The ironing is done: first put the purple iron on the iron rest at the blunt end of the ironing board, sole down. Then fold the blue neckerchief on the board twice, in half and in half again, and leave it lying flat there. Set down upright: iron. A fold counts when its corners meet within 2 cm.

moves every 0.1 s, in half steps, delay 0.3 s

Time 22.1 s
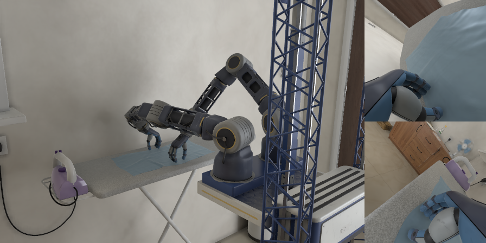C515 R496653648500600500421500439036t512515604i518563605m503564605r490564602e567544659 L463653692500600500421500439036t513485604i518437605m503436605r490436602e477589609

Rm500500501 Lt500499500
Rt500501501
Ri500501501
hold
Rt500506500i500495500m500495500r500495500 Lt500495500i500504500m500505500r500505500
Ri500494500
Rt500507500i500493500m500495500r500495500 Li500504500m500505500r500505500
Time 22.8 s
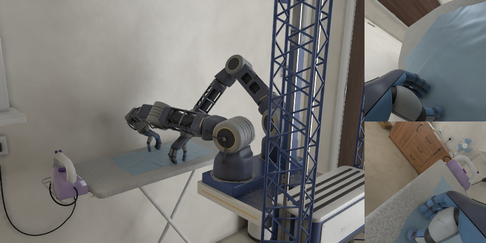C515 R496654648500600500421500439036t513515605i518563606m503563605r490564602e566544659 L463654692500600501421500439036t513485604i518437605m503436605r490436602e477589609

Rt500507500i500493500m500495500r500495500 Lt500495500i500504501m500505500r500505500
Rt500507499i500492499m500495500r500495500 Lt500495500m500505500r500505500
Rt500507499i500497499m500495500r500494500 Lt500494500i500505500m500505500r500505500
Rt500506499m500495500r500494500 Lt500494500i500507500m500505500r500505500
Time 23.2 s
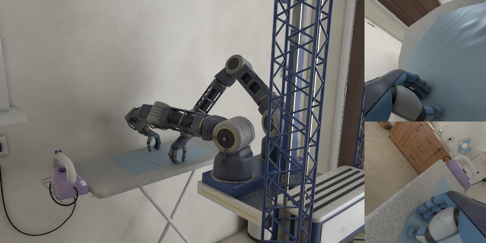C515 R496654648500600500421500439028t512518605i518560606m503558605r490559602e566545659 L463654692500600500421500439030t513484605i518441605m503441605r490441602e477589609

Rm500495500r500494500 Lt500494500i500507500m500505500r500505500
R503502500t500505500m500494500r500494500 Lt500493500i500507500m500505500r500505500
Rm500494500r500494500 Lt500494500i500509499m500505500r500505500
Rt500505500m500494500r500494500 Lt500494500i500504499m500505500r500505500
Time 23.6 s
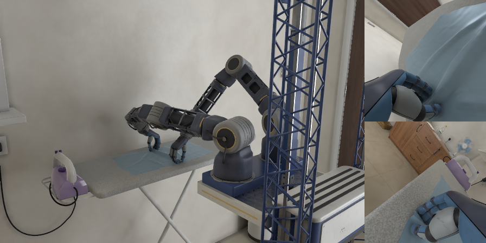C515 R496654648500600500421500439019t512524605i518557605m503553605r490552602e567545659 L463654692500600501421500439021t513479605i518445606m503447605r490448602e477589609

Rt500506500m500494500r500494500 Lt500494500m500506500r500505500
Rt500506500m500494500r500494500 Lt500494500m500506500r500505500
Rt500507499m500494499r500495499 Lt500493499m500506499r500505500
Rt500508499m500494499 Lt500492499m500506499r500505500
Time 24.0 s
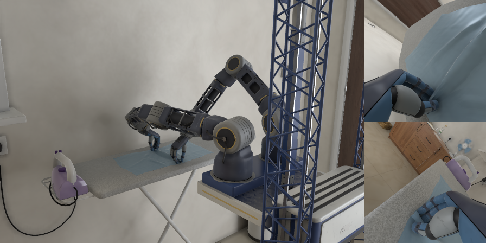C515 R496654648500600500421500439011t512528605i518557605m503546606r489543603e567545659 L463654692500600501421501439007t513471605i518449606m503454606r490455602e477589609

Rt500505498i500499500m500499499r500504500 Li500501499m500504499r500503500
Rt501510497i500496499m500498499r500504500 Lt500492498i500505499
Rt501513496i500493499m500496498 Lt501488496i500507498m501504498r500501500
Rt501514495 Lt501486494i500508498m501505497
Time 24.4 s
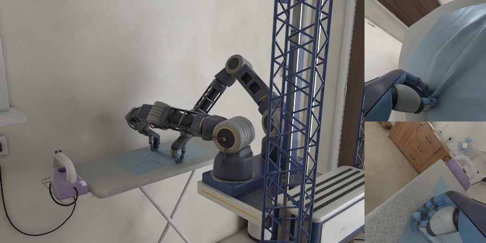C515 R496654649500600500420500439005t512531605i518556605m503542606r489540602e566544659 L463654692500600501421500439000t513467605i518450605m503458606r490460603e477589609

Rm501496498
Rt501511496i500498499 L500502497
R502494496r500499500 L500494497
R502486496 L500486497t500488496
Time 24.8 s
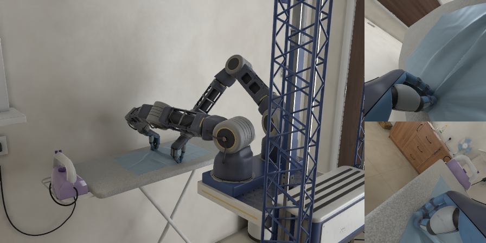C515 R496654649500600500420500439000t513536604i518550604m503542605r489543602e566545659 L463654692500600501421500439000t514464605i518453605m503458606r490461603e477589609

R500476497 L500476497
R502468499 L503468497
R502462499 L505462496
R500462500 L503460495
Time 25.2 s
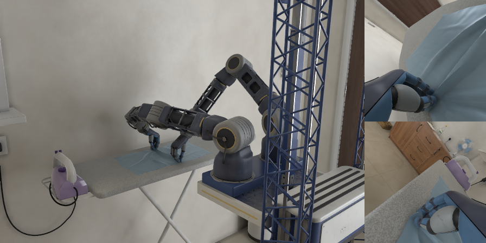C515 R496651649500600500421500439000t514537604i518550604m504543606r489542602e567543658 L463651692500600500421500439000t514464605i518453605m503458606r490461603e477587608

R500474500m500494498 L502474496
hold
hold
hold
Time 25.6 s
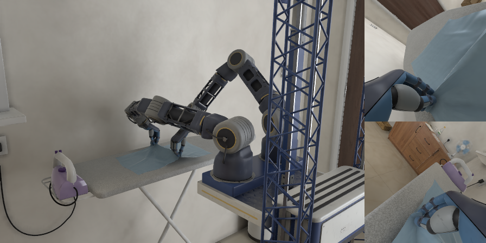C515 R496644649500600500421500439000t514538604i518551604m503543606r489542602e568538655 L463644692500600500421500439000t514464605i518453605m503457606r490461603e476582607

hold
hold
hold
hold
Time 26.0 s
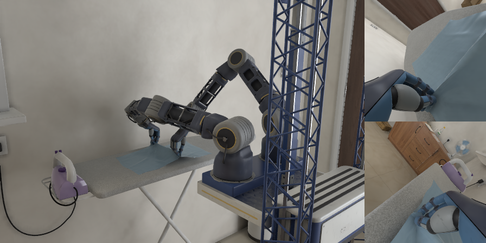C515 R496644649500600500420500439000t514538604i518551604m503542606r489542602e568537655 L463644692500600500421500439000t514464605i518453605m503457606r490461603e476582607

R507476499 L506476498
R514448501 L514448498
R523424502 L524422501500500500500
R529410504 L529410504
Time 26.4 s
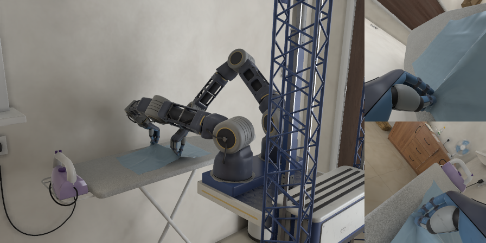C515 R496642649500600500420500439000t514538604i518551604m503542606r489542602e569536654 L464643692500600500421500439000t514464605i518453605m503457606r490461603e476580607

R535404507e539438446 L535404507
R540406511e539444444 L540406511
R547410515 L547408515
R551414520 L551412520
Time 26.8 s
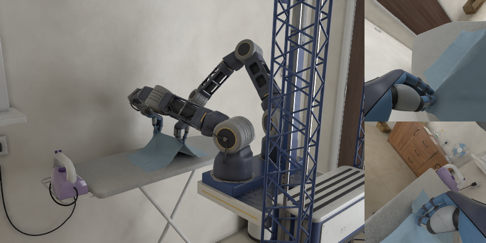C515 R502624650500600500420500439000t514538603i518551604m503542606r489542602e577523644 L470624693500600500421500439000t514464605i518453605m503457606r490461603e478568605

R555420524 L555416524
R559426529 L560422528
R560434531 L560434531
R557446530 L557446530
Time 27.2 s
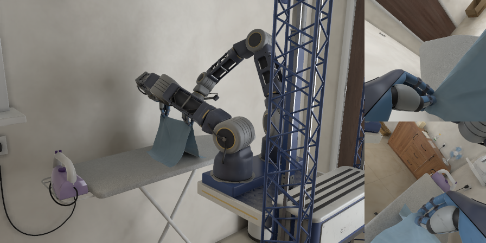C515 R512607654500600500420500439000t514538603i518551604m503542606r489542602e585515635 L479607697500600500421500439000t514464605i518453605m503457606r490461603e483560606

R550458528 L552458527
R543468524 L545466525
R534478518 L534476518
R523486512 L523486512
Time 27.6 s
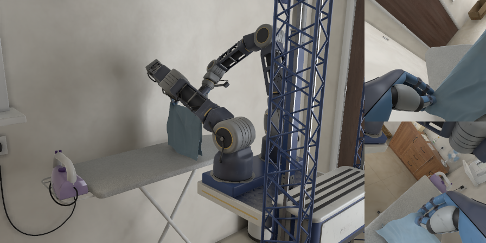C515 R525593662500600500420500439000t514538603i518551604m503542606r489542602e593509626 L493593704500600500421500439000t514464605i518453605m503457606r490461603e494556614

R503500497503500497500 L503500497503500497500
R484514484505500493500 L484514484505500493500
R470526473506500492500 L468526472506500492500e445500463
R463536468508500491500 L462534467508500491500
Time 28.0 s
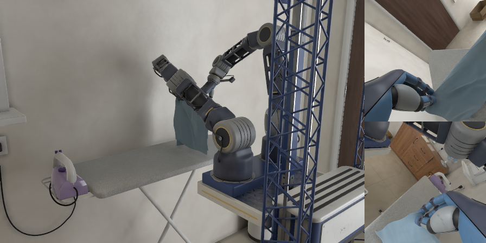C515 R530590664501600501421501439000t514538603i518551604m503542606r489542602e594509625 L497590707501600501421501439000t514464605i518453605m503457606r490461603e498556617

R455544462510500487500 L454542461510500487500
R448550457511500485500 L448550457511500485500
R446554454511500485500 L445556457511500485500
R447554456512500487500 L447556456511500485500
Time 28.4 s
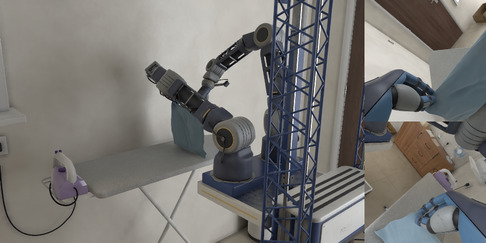C515 R523597659507600505421509440000t514538603i518551604m503542606r489542602e591509625 L491596702507600505421509439000t514464605i518452605m503458606r490461603e489556610

R445554457512500487500 L447556456513500484500
R447556456511500485500 L447556456513500484500
R448558457511500485500 L448556457511500485500
R450556459512500487500 L448558457511500485500
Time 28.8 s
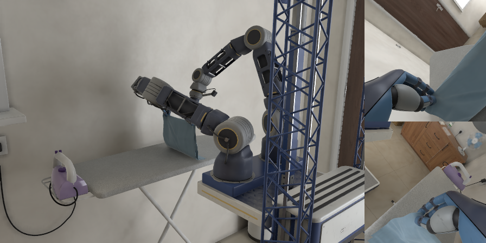C515 R510611649520597515423525441000t514538603i518551604m503542606r489542602e578513628 L477611692520597515423525441000t514464605i518453605m503458606r490461603e472564595

R448556457514500486500 L450558459511500485500
R448558457512500487500 L450558459511500485500
R450558459511500488500 L450558459508500488500
R451556460508500491500 L450558459506500492500
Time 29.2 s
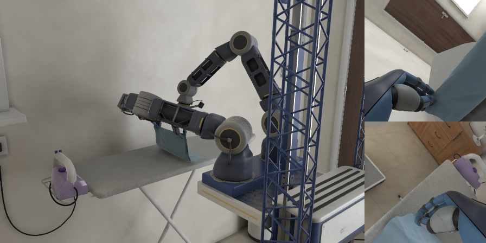C515 R499624641531592523427539444000t514538603i518551604m503542606r489542602e561519627 L466623683531592524427539444000t514464605i518453605m503458606r490461603e464577587

R452556459 L451556460505500496500
R454556461502500499500 L454556461
R459550464 L459550464
R463542468 L463544468
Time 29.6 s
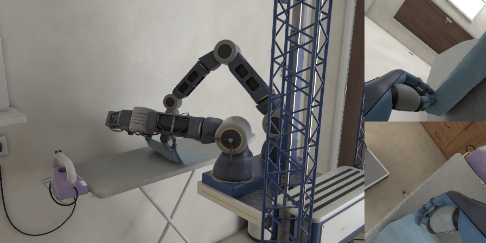C515 R489635633537588528430547446000t514538603i518551604m503542606r489542602e548525624 L456635676537588529430547446000t514464605i518453605m503458606r490461603e461587584

R470536473 L471536475
R476530478 L478530480
R481522484 L481522484
R488516489 L487514488
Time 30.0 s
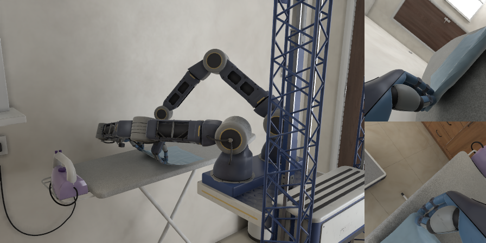C515 R479646626538588528430547446000t514538603i518551604m503542606r489542602e536534622 L447646668537588529430547446000t514464605i518452605m503458606r490461603e462597585

R496508493t499502498i499500500m501500498r500504500 L495506494t500495497i499503498m500501498r499496500
R499500496t499492500i500503501m500509499r500510500 Lt499506500i499496500m500492500r499489501
Rt498485501i500505501m500514499r500513500 L504498499t499513500i499492500m500487500r499483500
Rt498483502i500505501m500514500r500510500 Lt499515500i500491500m500487500r500486500
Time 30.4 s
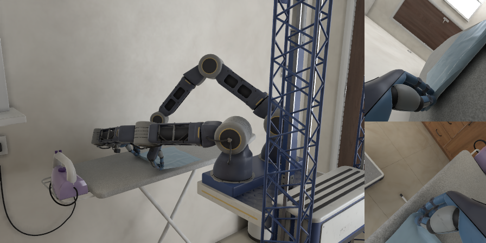C515 R475651623538588528430547447000t514538603i518551604m503542606r489542602e531539620 L442651665537588529430547446000t514464605i518452605m503457606r490461603e464603588

Rt499490501m500508500r500506500 Lt500510500i500494500r501492499
Ri500501500r500503500 Lt500504500m500497500
hold
R502496499 L502496499
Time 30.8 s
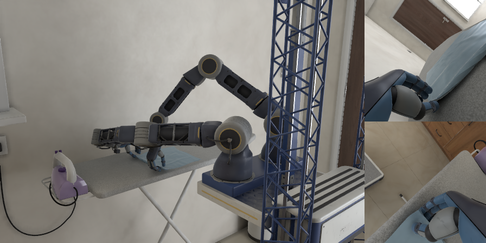C515 R475651622538588528430547446021t513523604i518556605m503557605r489556602e531540620 L442651665537588529430547446021t513477604i518444605m503444605r489444603e464603589

R499486498 L499486496
R496474495m500499500 L496474493
R492460491 L492460491
R489452491t500496500i500504500m500504500r500504500 L491452489t500504500i500496500m500496500r500496500
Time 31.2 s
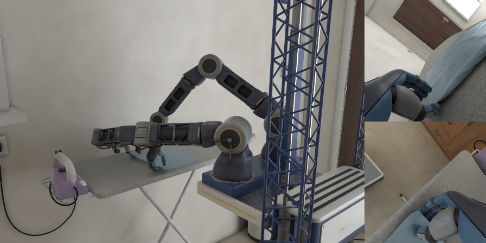C515 R475650622538588528430547446022t513522604i518556605m503557605r489557602e531539620 L442650665537588529430547446022t513478604i518443605m503443605r490443602e464602588

R500454506500504503500 L495458491500496500500
R510464518500508503500 L502470493497494500500
R510480515 L506484495497496500500
Lr500499500
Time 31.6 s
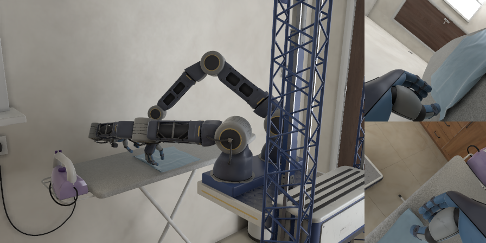C515 R473641622537589528429546447028t513520604i518559605m503560605r489560602e534535619 L440641664537588529431547445028t513481604i518440605m503440605r490440602e462597585

R503498500
hold
hold
hold
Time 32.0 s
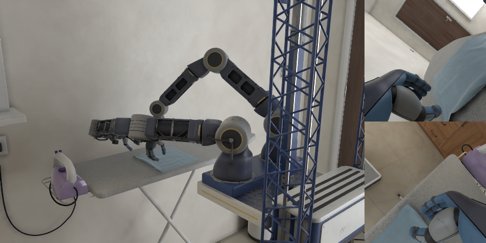C515 R474638624537589527428546449030t512518604i518560605m503561605r489561602e536533619 L440640663536589528432546443030t513482604i518439605m503439605r490439602e460594582

R511492519502516506500 L506490495496484501500e480480449
R521486540502530512500 L512482490491470502500e471454410
R525482545502534512500 L514476486488466502500
R528484552502538514500 L518480485486460502500
R536484567503548519500 L523480478484450503500
R540486576503556519500 L531482471481444503500
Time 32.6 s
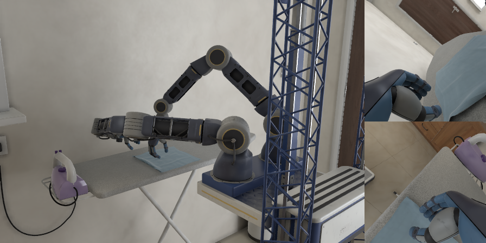C515 R478636630536591522417542463030t512518604i518560605m503561605r489561602e541529620 L442637662530591529442542430030t513482604i518439605m503439605r490439602e456586568

R543490582501560520500 L532486470479442502500
R544494583502560521500 L534490472479440502500
R546496582504560520500 L534496472480440504500
R544498580504560520500 L532502470480440504500
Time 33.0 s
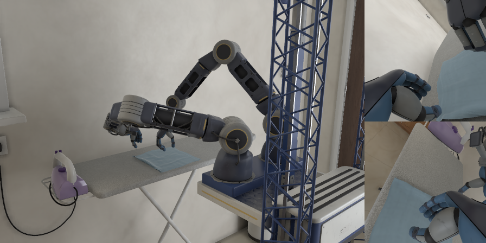C515 R485634646529595509404529501030t512518604i518560605m503561605r489561602e549523622 L447634656517595525476529407030t513482604i518439605m503439605r490439602e458565552

R544502580504560523500 L534506472479440502500
R543506579502558521500 L531512474479442502500
R543512576503556519500 L525516477480442504500
R540518569504552517500 L519520482483448504500
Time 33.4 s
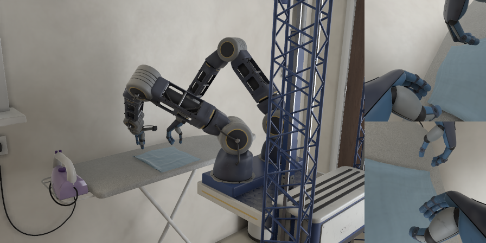C515 R495634665515599501412513545030t512518604i518560605m503561605r489561602e554522624 L454635649506599514520513403030t513482604i518439605m503439605r490439602e470540557

R532522554504542515500 L514520488484458503500
R522522539503530510500 L508518494488470502500
R514522522501514504500 L504514499e513502531
R505518509 L504510499498498501500e494508508
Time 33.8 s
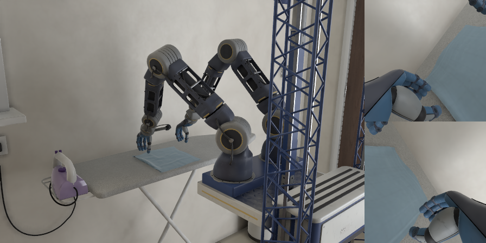C515 R502638679502600500435502576030t512518604i518560605m503561605r489561602e553524629 L458640645501600502556501417030t513482604i518439605m503439605r490439602e487528576

L502504499
R502500499 L502500499
hold
hold
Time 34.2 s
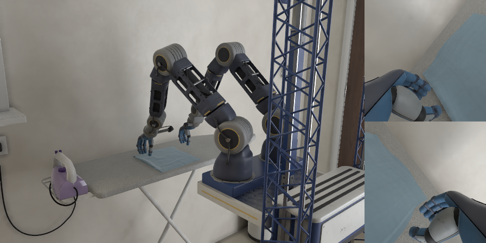C515 R504642683500600500439500580030t512518604i518560605m503561605r489561602e552527632 L458642644500600500561500421030t513482604i518439605m503439605r490439602e488528580

R492498512 L500506500500496500500
R481498527 L498516504500494500500
R470498541 L497526505500492500500
R461498554 L497530503500490500500
R458500559 L497528503500492500500
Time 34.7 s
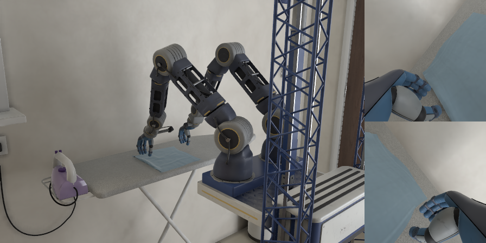C515 R502642685500600500439500579030t512518604i518560605m503561605r489561602e551528633 L458643645500600500562500422030t513482604i518439605m503439605r490439602e488529581

R457502557 L500524503500496500500
R459508553 L501520502
R464514551 L500516500
R471522543 L500512500
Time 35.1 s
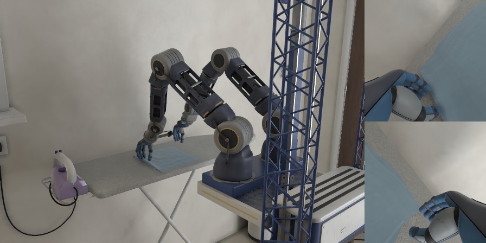C515 R494643697500600500439500579030t512518604i518560605m503561605r489561602e545536637 L457650646500600500567500426030t513482604i518439605m503439605r490439602e485534585

R477528532 L502508499
R487532519
R495530510
R498526501
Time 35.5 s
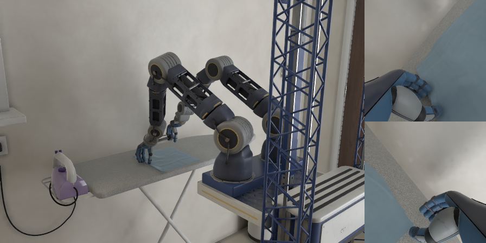C515 R487646707501600500439501579030t512518604i518560605m503561605r489561602e541544641 L457653646500600500567500426030t513482604i518439605m503439605r490439602e483536585

R499518498
R502510499
Lm501500500
R499502498 Li500499501
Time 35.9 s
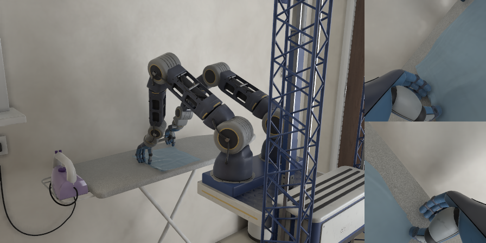C515 R484653710500600500439500579030t512518604i518560605m503561605r489561602e539550644 L457654646500600500567500426030t513482604i518440605m503439605r490439602e483537585

R496502501
R491502502
R491502502
Rt502503500 Lm500499501
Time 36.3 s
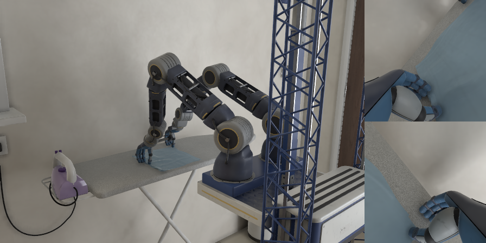C515 R484654710500600500439500579031t512517604i518560605m503561605r489561602e539551644 L457654646500600500567500426030t513482604i518440605m504440605r490439602e483537585

R500500497t502504500
R503488495t502505500
R507474489501502502500t502505500
R516462479t501501500
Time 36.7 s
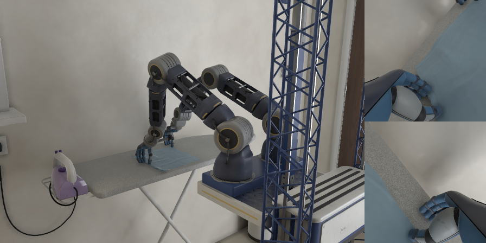C515 R483654711500600500439500579033t511515605i518560605m503561605r489561602e538553644 L457654646500600500567500426030t513482604i518440606m504440605r490439602e483537585

R527458464500502500500t500499500
R540464451500504500500
R546472440 Li499498500
R548482436500502500500 Lt500500501m499499501
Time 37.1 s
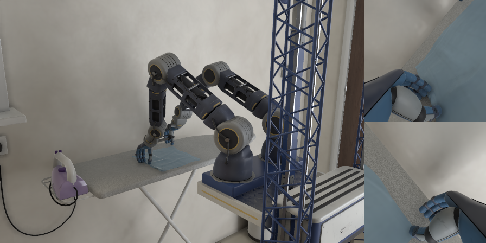C515 R484649708500600500440500580028t513520605i518560605m503561605r489561602e539548641 L456653646500600500567500426030t513482604i518440606m504439605r490439602e483537585

R548490436499504498500 Lm499499500
R546498443
R541504450500502500500 Li500499500
R530506461500502500500e517486499 Lt500501500
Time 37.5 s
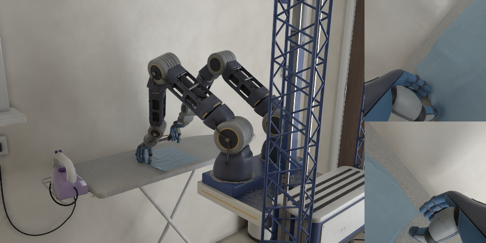C515 R495643694500600501442499581030t513519605i518560605m503561605r489561602e545533633 L457653646500600500567500426030t513482605i517439606m503439606r490439602e483537585

R519506473e513492502 Lm501500500
R512504487e504498502 Lt500501499
hold
R502498499 Li501499499
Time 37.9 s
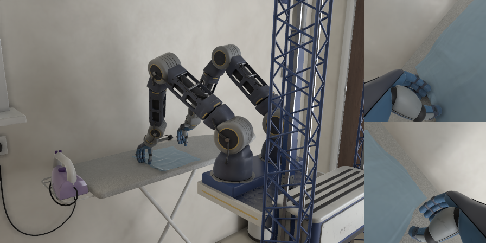C515 R502644685500600500444500583030t513518605i518560605m503561605r489561602e549529632 L457653646500600500567500426030t513481605i517439605m503439605r490439602e483537585

Lt500501500
R502500499 Li501499500
R502516499 Li500498500r500504500
R502532499 Lt500496500i499501501m500501500
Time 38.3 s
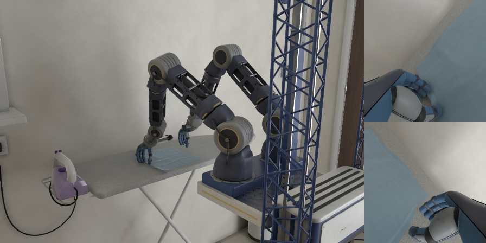C515 R503645683500600500444500583030t513518605i518560605m503561605r489561602e549529632 L457654646500600500567500426030t513482604i518439605m503439605r490439602e483537585

R503534500 Lt501491499i499504500m500503500r500504500
R503528500 Lt501489498i500505500
R502520499 Li500505499m500503499r500503500
R502514499 Lt500497500m500503500r500503500
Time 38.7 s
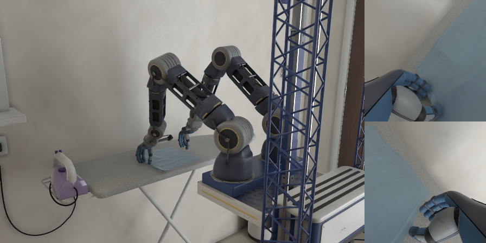C515 R503649683500600500444500583030t513518605i518560605m503561605r489561602e548531634 L457654646500600500567500426030t513481604i518439605m504439605r490442602e483537585

R502506499 Lt499501501i500502500r500503500
Lt499503501
Lr500502500
Rt499500500i500501501 Lm500501500r500502500
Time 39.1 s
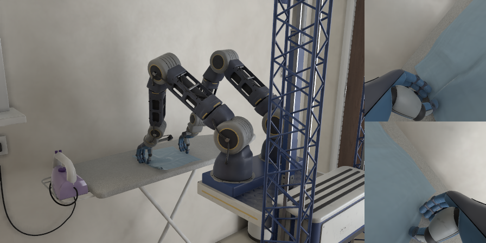C515 R503654684500600500444500583030t513518605i518560605m503561605r489561602e546535637 L457654646500600500567500426016t514472603i518443604m503443605r490446602e483537585

hold
hold
Ri500502500 Lt500502501
Lt500498500i500502500m500502500
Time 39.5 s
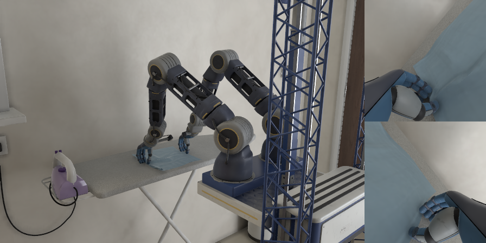C515 R503654684500600500444500583030t513518605i518560605m503561605r489561602e546535637 L457654646500600500567500426017t513474603i518444605m503444605r490448602e483537585

Rt500502499i500500501m500499500r500499500 Lt500493498i500505499m500503499
Rt500505500i500496500m500496500r500495500 Lt501492498i500506499m500504499r500501500
Ri500495500 Lt501493498
Rt500504500i500493499m500496500r500495500 L502500499r500502500
